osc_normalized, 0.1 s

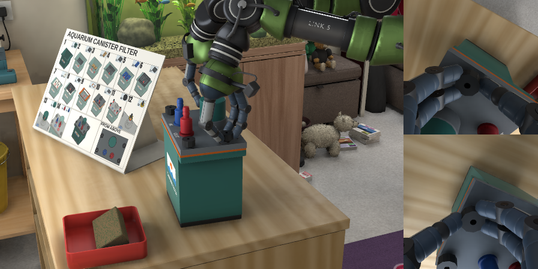R 668 -109 208, -4 13 -99, -65 75 13, 13, tips 0 -16 143, 12 14 145, -12 16 146. L 638 67 208, -8 -11 -99, 78 61 -13, 14, tips 0 15 144, 12 -17 146, -12 -16 146. Base. Camera 736 1123 672, -5 -91 -40, -100 6 -2

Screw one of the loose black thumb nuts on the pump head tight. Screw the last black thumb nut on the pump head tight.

[-0.001, 0.000, 0.002, 0.007, -0.004, -0.273, 0.99, 0.000, 0.006, 0.000, 0.000, -0.008, -0.002, 0.000, -0.007, 0.000, 0.003, -0.001, -0.001, 0.004, -0.010, -0.284, 1.00, 0.000, -0.014, -0.007, 0.000, 0.012, -0.006, 0.000, 0.013, -0.007, 0.000, 0.000, 0.000]
